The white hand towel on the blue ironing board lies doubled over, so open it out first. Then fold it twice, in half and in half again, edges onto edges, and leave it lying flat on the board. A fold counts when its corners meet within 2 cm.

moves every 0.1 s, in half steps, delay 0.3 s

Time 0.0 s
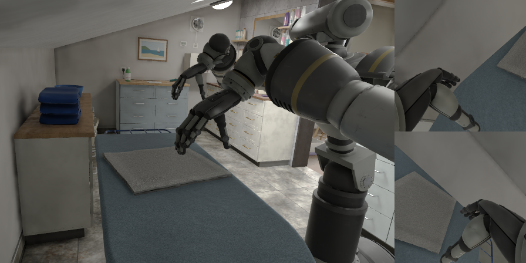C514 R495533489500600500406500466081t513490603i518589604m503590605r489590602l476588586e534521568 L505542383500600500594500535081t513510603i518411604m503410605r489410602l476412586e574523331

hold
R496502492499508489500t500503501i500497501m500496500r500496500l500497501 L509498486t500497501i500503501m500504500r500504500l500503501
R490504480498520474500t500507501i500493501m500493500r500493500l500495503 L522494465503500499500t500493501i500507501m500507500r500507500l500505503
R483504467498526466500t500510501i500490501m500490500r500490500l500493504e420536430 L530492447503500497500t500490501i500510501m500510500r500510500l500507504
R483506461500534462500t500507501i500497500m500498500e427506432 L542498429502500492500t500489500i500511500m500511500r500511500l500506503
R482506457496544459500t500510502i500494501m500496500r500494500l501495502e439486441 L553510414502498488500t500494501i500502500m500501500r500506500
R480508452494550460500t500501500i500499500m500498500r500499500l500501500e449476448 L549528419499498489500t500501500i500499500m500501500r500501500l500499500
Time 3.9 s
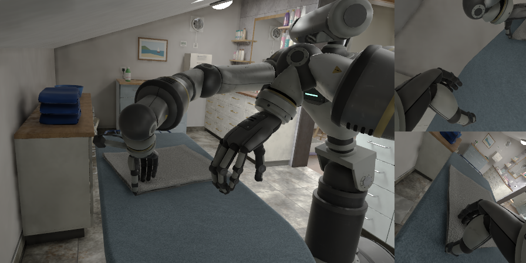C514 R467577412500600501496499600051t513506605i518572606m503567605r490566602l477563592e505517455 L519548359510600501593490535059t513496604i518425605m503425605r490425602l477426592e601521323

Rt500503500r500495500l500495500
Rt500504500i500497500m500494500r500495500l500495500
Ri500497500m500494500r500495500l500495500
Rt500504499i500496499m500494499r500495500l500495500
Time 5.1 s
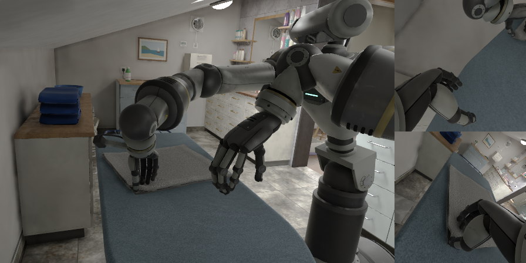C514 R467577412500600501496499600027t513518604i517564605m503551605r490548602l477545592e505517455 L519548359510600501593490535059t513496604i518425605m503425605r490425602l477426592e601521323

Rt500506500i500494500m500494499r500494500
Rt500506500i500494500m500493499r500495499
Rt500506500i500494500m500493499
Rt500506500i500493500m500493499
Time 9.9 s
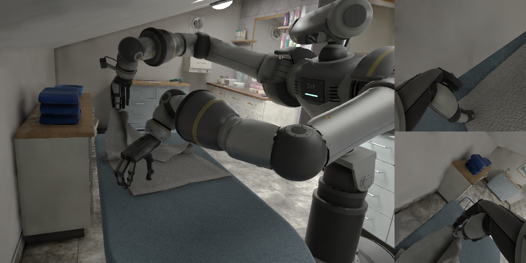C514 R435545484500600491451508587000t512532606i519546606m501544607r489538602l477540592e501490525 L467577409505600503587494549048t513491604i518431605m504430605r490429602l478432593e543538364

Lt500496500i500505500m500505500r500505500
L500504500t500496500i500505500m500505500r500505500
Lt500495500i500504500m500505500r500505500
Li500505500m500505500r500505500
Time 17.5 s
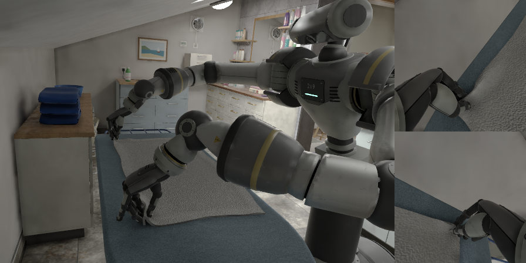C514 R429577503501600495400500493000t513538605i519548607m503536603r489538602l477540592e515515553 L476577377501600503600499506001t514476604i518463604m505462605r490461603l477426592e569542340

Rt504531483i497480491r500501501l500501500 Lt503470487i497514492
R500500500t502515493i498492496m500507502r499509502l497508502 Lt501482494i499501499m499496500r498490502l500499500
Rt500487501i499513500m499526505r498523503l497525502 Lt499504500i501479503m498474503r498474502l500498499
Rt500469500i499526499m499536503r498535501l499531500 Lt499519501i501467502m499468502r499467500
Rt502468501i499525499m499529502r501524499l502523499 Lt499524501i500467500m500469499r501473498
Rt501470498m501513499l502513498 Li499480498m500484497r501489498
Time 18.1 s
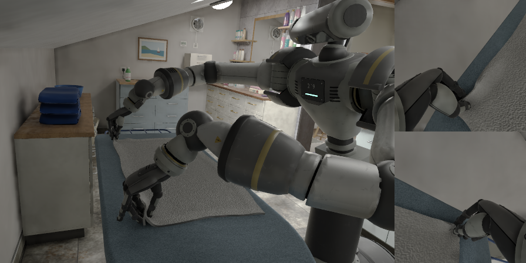C514 R430576503500600495400500494000t512538605i519549606m503539603r489543603l475544593e515515553 L476577377501600503600499506003t514475604i518460605m504459605r489457604l477426592e569542340

Rt500485498i500506499m501507499r502506498l502508498 Lt500507499m500493498r501494498l500497499
Rt499495499i500501500
Rt499501500 Li500499500
Lr500499500
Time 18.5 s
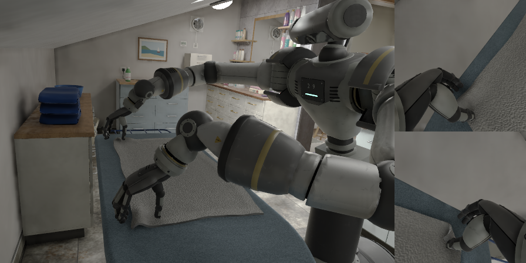C514 R429577503500600495400500494055t514505605i518575605m503570606r489571603l475573593e515515553 L476577377501600503600499506057t513496605i518427605m503426605r489428603l477427592e569542340

Rt500502500
hold
hold
hold
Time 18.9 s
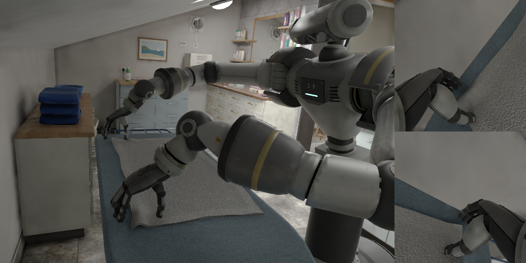C514 R429577503500600495400500493058t512504604i518575606m503574606r490575602l476577591e515515553 L476577377501600503600499506058t513496604i518425605m503425605r489425602l477425592e569542340

R500496500 L499496502
R500484500 L499484502
R500468500500498500500e501484503 L500468500
R500448500500496500500 L500448500500498500500
R500438500502490501500 L498438499499492497500
R499450497507474498500 L495448503498476493500e470468507
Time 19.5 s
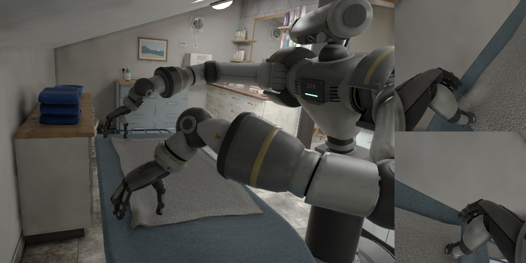C514 R429573503500600495400500493058t512504604i518575606m503574606r490575602l476577591e515514553 L476573377501600503600499506058t513496604i518425605m503425605r489425602l477425592e568541339

R497474495508462494500 L491472503497462491500
R496510494506466494500 L491510501498464493500
R497534497504476493500 L494534500499476496500
R501526498503488497500 L498528499501488498500
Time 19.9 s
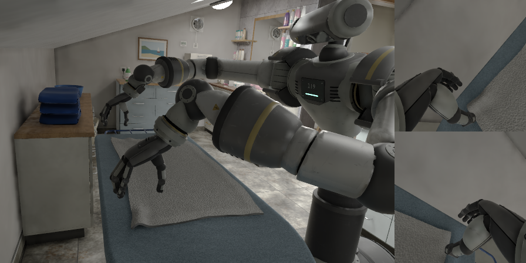C514 R429563502503600499403502476058t512504604i518575606m503574606r490575602l476577591e515510553 L475563377504600502597496522058t513496604i518425605m503425605r489425602l477425592e563535341

hold
R501500503
hold
R498508499t500503500i500499500m500498500r500498500l501498500 L500506500t500497500i500503500m500502500r500502500l500501500
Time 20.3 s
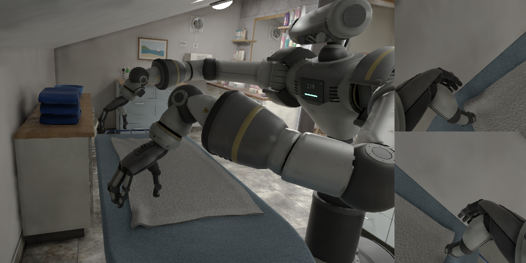C514 R429567502505600502406506465058t512504604i518575606m503574606r490575602l476577591e514512552 L474567377506600502594494534058t513496604i518425605m503425605r489425602l477425592e561537343

R501524498t500506500i500496500m500495500r500495500l501495500 L501522498t500494500i500506500m500505500r500505500l500504500
R505540497501500498500l500494500 L503540497498500499500t500494500i500506500r500505500l500503500
R505546497t500505500i500496500m500495500r500495500l500495500 L503548497t500494500i500506500m500505500r500505500l499501499
R503544499t500505500i500496500m500495500r500495500l500494500 L503544497t500495500i500505500m500505500r500505500l499498499
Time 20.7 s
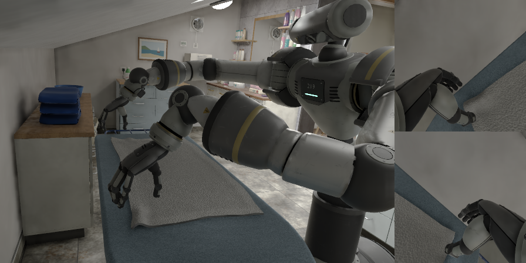C514 R429570502505600502406506465054t512506604i518574606m503573606r490573602l477574592e514513552 L474569377506600502594494533054t513494604i518428605m503427605r489427602l478428593e561538343

R500532500i500496500m500494500r500495500l500494500 L503532499t500496500i500505500m500505500r500505500l499498498
R500520500t500504500i500496500m500494500r500495500l500494500 L502518501t500496500i500505500m500505500r500505500l499493498
R500508500t500504500i500495500m500494500r500495500l500494500 L500508500t500496500i500505500m500505500r500505500
Ri500495500m500494500r500495500l500494500 L500504500t500496500i500504500m500505500r500505500
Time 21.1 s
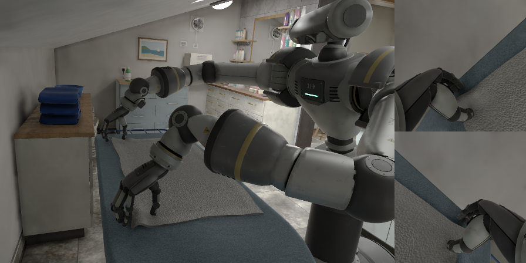C514 R430579502506600502406507465042t513512604i518568606m503566606r490567602l477566591e513516551 L475578376506600501594494534041t513487604i518435605m503433605r489433602l477431593e563542344

Rt500504500i500495500m500494500r500495500l500495500 Lt500496500i500504500m500505500r500505500l500498500
Rt500504500i500494500m500494500r500494500l500495500 Lt500496500i500504500m500505500r500505500
Rt500505500m500494500r500494500l500495500 Lt500496500i500504500m500505500r500505500
Rt500505500i500494500m500494500r500494500l500495500 Lt500495500i500504500m500505500r500505500
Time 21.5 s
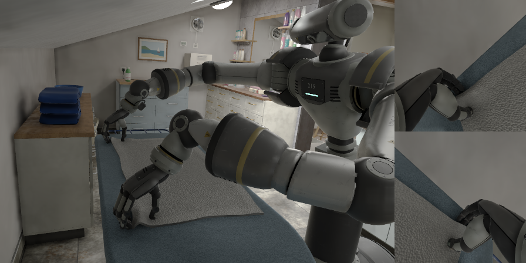C514 R430579502505600502406506465035t512515605i518565606m503559606r490561602l477559591e513516550 L475579376506600502594494534034t513485604i518439605m503439605r489439602l477425592e563542344

Rt500506500i500494500m500494500r500494500l500495500 Li500504500m500505500r500505500
Rt500506500i500493500m500494500r500494500l500495500 Lt500495500i500504500m500505500r500505500
Rt500507499i500493499m500494499r500494500l500495500 Lt500494500i500504500m500505500r500505500
Rt500508499i500492499m500494499r500494500l500495500 Li500505500m500505500r500505500
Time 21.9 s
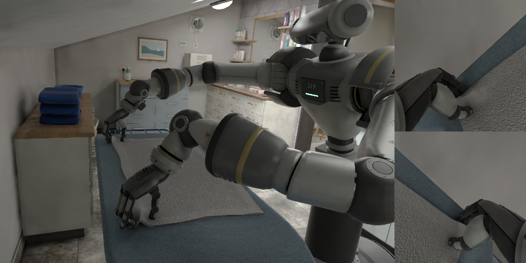C514 R430579502505600502406506465027t512517605i518561606m503552606r490554602l477553592e513516550 L475579377506600502594494534028t512484605i518444605m503445605r489445602l477425592e563542344

Rt500504499i500493499m500493499r500494500l500495500 Lt500498500i500505500m500505500r500505500
Ri500495500r500494500l500495500 Li500505500m500505500r500505500
R500506500i500496500m501493499r500494499l500495500 Li500505500m500505500r500505500
Ri500496500m501493499r500494499l500495500 Li500505500m500505500r500505500
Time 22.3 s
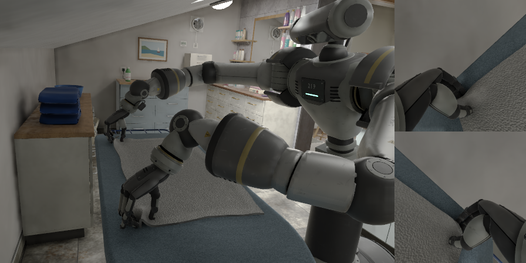C514 R430579502506600502406506465019t512519605i518553605m503548606r490546603l476547592e513516550 L475579377506600502594494534021t512484605i518449605m503451605r490451602l476425592e563542344

Ri500495500m501493499l501496500 Li500505500m500506500r500505500
Ri500495500m500494499r500497500 Li500505500m500506500r500505500
Ri500495500 Li500506499r500505500
Ri500495500 Li500506498m500503499
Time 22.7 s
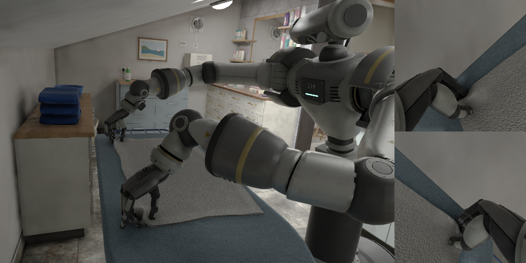C514 R430579502506600502406506465015t512518605i518548605m503542606r490540602l476541592e513516550 L475579377506600502594494534016t512484605i518455606m503457606r490457602l476425592e563542344

Ri500495499 Lt501487497m500503498
Ri500494499 Lt502474493i499509496m501505497l500501500
Rt502514498m501495498 Lt503465487i498512494m501508496
Rt503525493i499490496m501492496 Lt503468488i498512494l500501500
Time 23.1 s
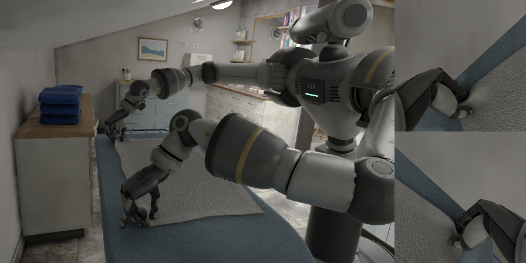C514 R430579502506600502406506465011t512518605i518543606m503540606r490538602l477540592e513516550 L475579377506600502594494534010t513484605i518462604m503462605r490462602l476425592e563542344

Rt504535487i498485493m501490494 Lt504469487m500508495l500502500
Rt504532486i497484492 Lt504469487i498513493
Lt504468487
Rt504529487i498485492 Lm500509495l500501500
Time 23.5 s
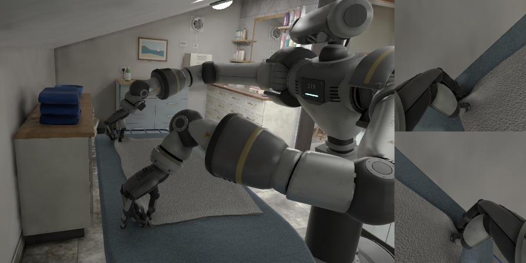C514 R430579502506600502406506465000t512527604i518538604m503538606r490538602l477540592e513516550 L475579377506600502594494534002t512477604i518463604m504462605r489462602l477427592e563542344

Rt504529487 Lt504469486i498514492l500501500
R508488502 L506486500t504468486i498515492
R518464508 L518464504l500501500
R530436512 L530436510e508470482
R542418513497502501500 L539418515502500501500t504467486l500501500e509462478
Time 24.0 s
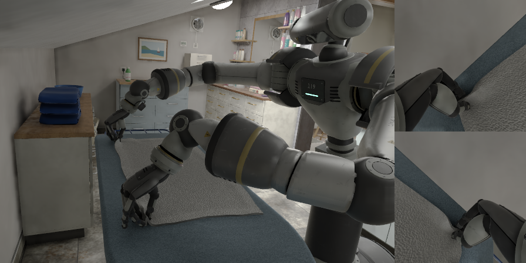C514 R430579502506600502406506465000t512528603i518539604m504540606r490538602l477540592e514515551 L476579377506600502594494534002t512476604i517463604m503461606r489462602l477429592e564542343

R550414516 L547414517l500501500
R555418520499502502500 L555418518503500497500
R569432522499500504500 L567432521502502494500l500501500
R582452526499500504500 L580454526501502492500
